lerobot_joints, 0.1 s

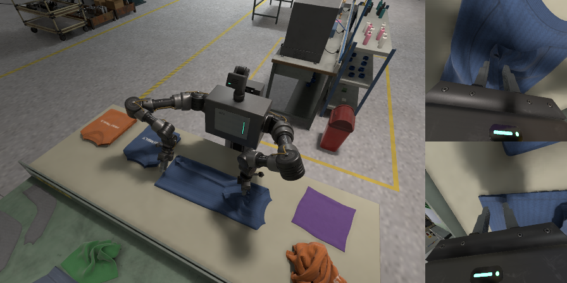R joints 99 49 -117 142 -72 -42 89, 443 -308 882, 51 0 -86, -86 -1 -51, 30. L joints 111 21 -124 141 -62 -8 135, 357 199 886, 4 4 -100, 93 37 5, 30. Torso joints 697. Base. Camera 1073 334 2016, -63 -30 -72, -45 89 2
{"right_j1.pos": 99.4, "right_j2.pos": 49.5, "right_j3.pos": -117.4, "right_j4.pos": 142.2, "right_j5.pos": -72.2, "right_j6.pos": -42.4, "right_j7.pos": 88.5, "right_grip.pos": 27, "left_j1.pos": 110.6, "left_j2.pos": 21.2, "left_j3.pos": -123.7, "left_j4.pos": 141.3, "left_j5.pos": -61.8, "left_j6.pos": -8.2, "left_j7.pos": 134.7, "left_grip.pos": 27, "t1.pos": 697.0, "forward.pos": 0.0, "left.pos": 0.0, "turn_left.pos": 0.0}

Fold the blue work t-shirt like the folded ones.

{"right_j1.pos": 105.1, "right_j2.pos": 52.5, "right_j3.pos": -115.4, "right_j4.pos": 140.6, "right_j5.pos": -72.8, "right_j6.pos": -25.7, "right_j7.pos": 84.3, "right_grip.pos": 32, "left_j1.pos": 113.7, "left_j2.pos": 27.9, "left_j3.pos": -123.0, "left_j4.pos": 140.2, "left_j5.pos": -61.8, "left_j6.pos": -2.8, "left_j7.pos": 121.7, "left_grip.pos": 31, "t1.pos": 696.9, "forward.pos": 0.2, "left.pos": 0.0, "turn_left.pos": 0.0}
